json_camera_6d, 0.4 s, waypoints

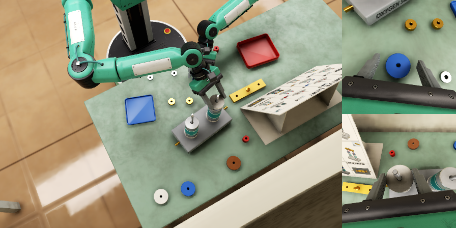R 170 -49 1031, 49 71 50, -73 65 -21, 55. L 128 -169 1259, -12 88 46, -97 -20 13, 78. Base. Camera 1155, -5 -36 -93
{"right": {"position": [0.170, -0.049, 1.031], "rotation": [0.474, 0.264, -0.840, -0.732, 0.648, -0.210], "gripper": 0.055}, "left": {"position": [0.128, -0.169, 1.259], "rotation": [-0.209, 0.432, -0.877, -0.970, -0.204, 0.131], "gripper": 0.078}, "base": [0.000, 0.000, 0.000]}

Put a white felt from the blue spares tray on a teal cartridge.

{"right": {"position": [0.171, -0.043, 1.048], "rotation": [0.478, 0.253, -0.841, -0.723, 0.657, -0.213], "gripper": 0.045}, "left": {"position": [0.128, -0.169, 1.259], "rotation": [-0.209, 0.432, -0.877, -0.970, -0.204, 0.131], "gripper": 0.078}, "base": [0.000, 0.000, 0.000]}
